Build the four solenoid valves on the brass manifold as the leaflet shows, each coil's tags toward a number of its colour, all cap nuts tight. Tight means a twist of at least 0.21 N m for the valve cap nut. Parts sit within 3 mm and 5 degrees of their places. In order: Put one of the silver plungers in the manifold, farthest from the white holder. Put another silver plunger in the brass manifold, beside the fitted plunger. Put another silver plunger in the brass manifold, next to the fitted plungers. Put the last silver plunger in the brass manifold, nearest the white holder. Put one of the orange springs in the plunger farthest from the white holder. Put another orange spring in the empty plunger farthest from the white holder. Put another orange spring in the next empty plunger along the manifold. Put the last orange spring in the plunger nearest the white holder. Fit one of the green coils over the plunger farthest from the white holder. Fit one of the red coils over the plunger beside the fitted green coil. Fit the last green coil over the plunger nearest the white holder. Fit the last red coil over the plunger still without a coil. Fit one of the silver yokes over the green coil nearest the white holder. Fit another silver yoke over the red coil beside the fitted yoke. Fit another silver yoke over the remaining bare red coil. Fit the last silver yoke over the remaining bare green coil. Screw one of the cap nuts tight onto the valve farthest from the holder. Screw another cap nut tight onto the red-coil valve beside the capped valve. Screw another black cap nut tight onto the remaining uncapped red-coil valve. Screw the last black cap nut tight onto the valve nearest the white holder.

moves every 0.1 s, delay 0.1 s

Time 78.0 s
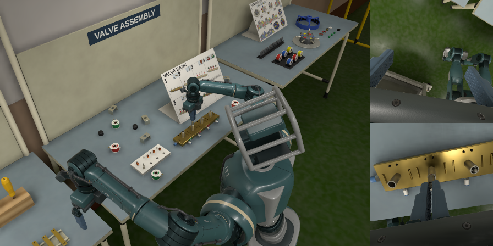C541 R510781580500600500563500578005e584737574 L432715395499600500548501588110e494680357

R501501501500510500500
R500501500500510500500
R499502500
hold
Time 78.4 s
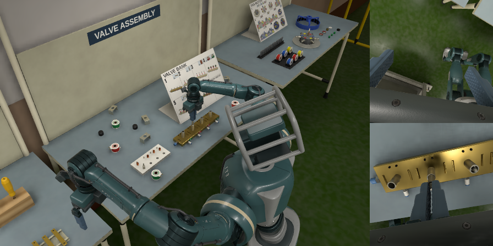C541 R510781580499600500567500574005e584737574 L432715395499600500548501588110e494680357

hold
hold
R500509500
R500517500
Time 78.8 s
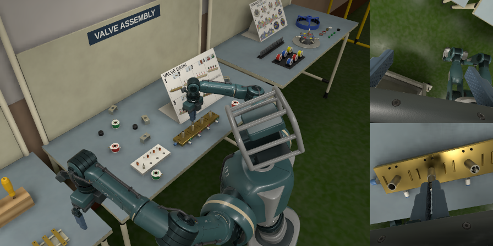C541 R510782580500600500567500574005e584738574 L432715395499600500548501588110e494680357

R500518500
R500514500e501502500
R500509500e501500500
R500504500500500500514e500500500
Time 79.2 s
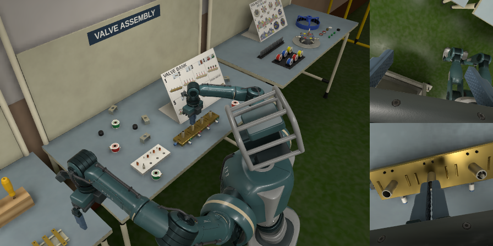C541 R510789580500600500567500574005e584739574 L432715395499600500548501588110e494680357

Re500500500
hold
hold
R500499500
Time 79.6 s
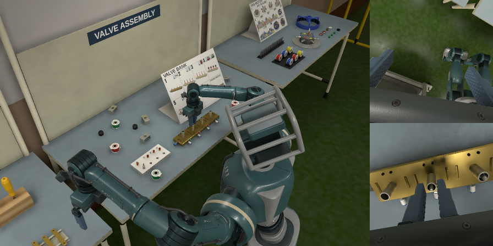C541 R510790580500600500567500574019e584739574 L432715395499600500548501588110e494680357

R500492500
R497486497
R484487482
R470492466500500499503
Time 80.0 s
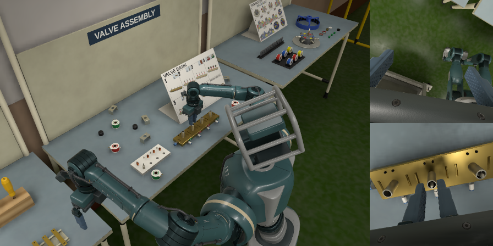C541 R508786579500600500567500574019e582738574 L432715395499600500548501588110e494680357

R461496456
R458499453e456497491
R456500451
R456500450
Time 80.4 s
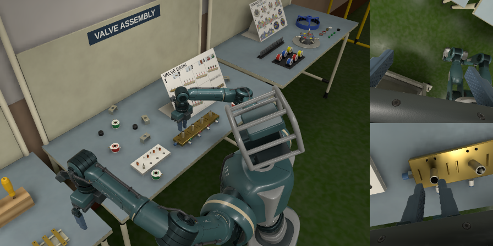C541 R491784560500600500567500574022e562738570 L432715395499600500548501588110e494681357

R456500450
R456501450
R456501451
R457500451e454495464
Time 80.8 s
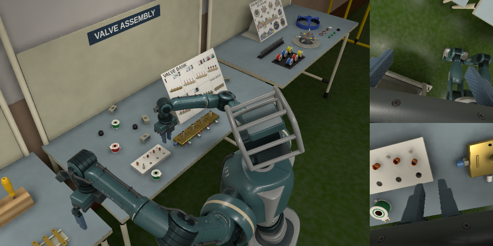C541 R474784541501600500567500574022e545738562 L432715395499600500548501588110e494680357

R457500451
R458501454
R467505464
R478508476
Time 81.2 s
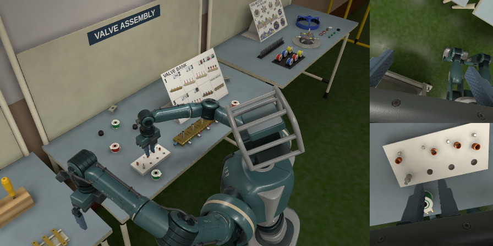C541 R455785520501600500567500574022e526737544 L432715395499600500548501588110e494680357

R489507489
R497505497
hold
hold
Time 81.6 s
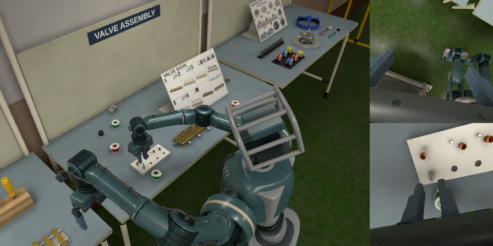C541 R449788513500600500567500574022e520738536 L432715395499600500548501588110e494680357

hold
R500508500
R500516500
R500516500
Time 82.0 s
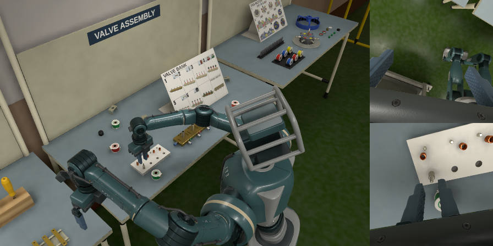C541 R449790513500600500567500574022e521740536 L432715395499600500548501588110e494680357

R500510500500500500492
R500505500
R500502500
R500501500
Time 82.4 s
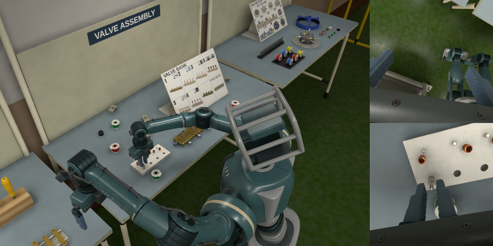C541 R449794513500600500567500574014e521741536 L432715395499600500548501588110e494680357

R500500500500500500486
R500500500
hold
hold
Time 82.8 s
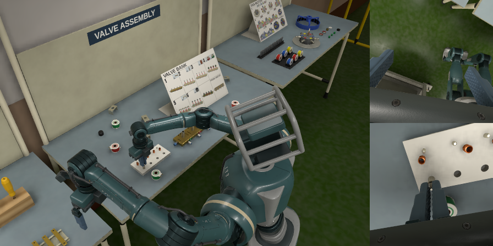C541 R449794513500600500567500574005e521741536 L432715395499600500548501588110e494680357

hold
hold
R500489500
R502479502e502485504
R512473514e511483518
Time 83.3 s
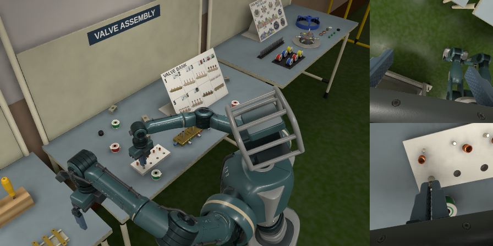C541 R449791513500600500567500574005e521738537 L432715395499600500548501588110e494680357

R524474528e521488532
R534480539
R540486546500500500500
R543490549
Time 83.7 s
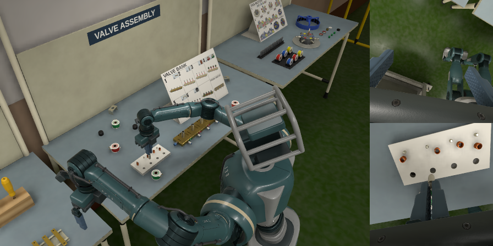C541 R461781526500600500567500574005e534735553 L432715395499600500548501588110e494680357

R543491549
R543492548e545497530
R543492548e546495526
R542492548
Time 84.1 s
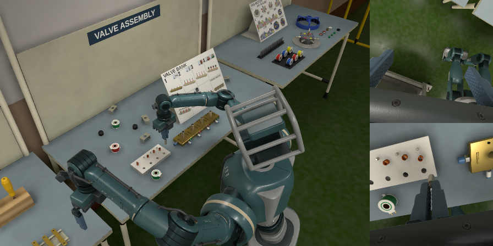C541 R480777547499600500567500574005e554734567 L432715395499600500548501588110e494680357

R540493546
R531498536
R522503524
R510505512
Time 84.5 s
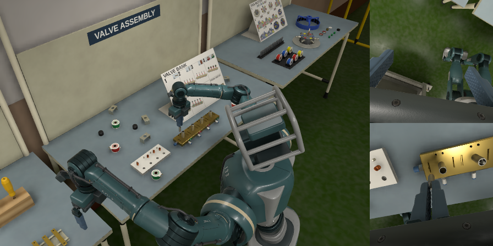C541 R495775565500600500567500574005e569735572 L432715395499600500548501588110e494680357

R503504504
hold
hold
hold
